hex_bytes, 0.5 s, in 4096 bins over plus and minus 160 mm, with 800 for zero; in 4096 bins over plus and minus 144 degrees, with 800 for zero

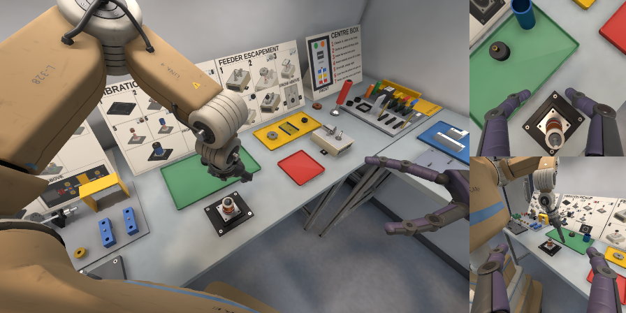R 259 288 186, -93 26 25, 27 5 96, 126, tips 0 -74 146, 0 74 147. L -12 472 349, 8 92 37, 97 0 -22, 57, tips 0 37 146, 0 -36 147. Base. Camera 549, 0 74 68, 100 0 0

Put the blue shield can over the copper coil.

802800804800800800000800800800800800800D456769C77C78048868BF800800800800800800800800800
